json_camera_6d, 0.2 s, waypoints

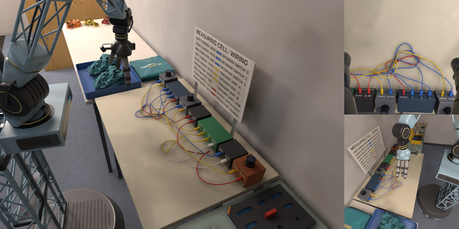R -251 -211 1229, -9 80 59, -42 -57 71, 152, tips 0 -92 176, 30 125 157, 0 91 178, -30 124 157. Base. Camera 909, 1 -79 -62
{"arm": {"position": [-0.251, -0.211, 1.229], "rotation": [-0.902, 0.187, -0.390, -0.423, -0.566, 0.708], "gripper": 0.152, "thumb": [0.000, -0.092, 0.176], "index": [0.030, 0.125, 0.157], "middle": [0.000, 0.091, 0.178], "ring": [-0.030, 0.124, 0.157]}, "base": [0.000, 0.000, 0.000]}

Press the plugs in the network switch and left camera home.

{"done": true}
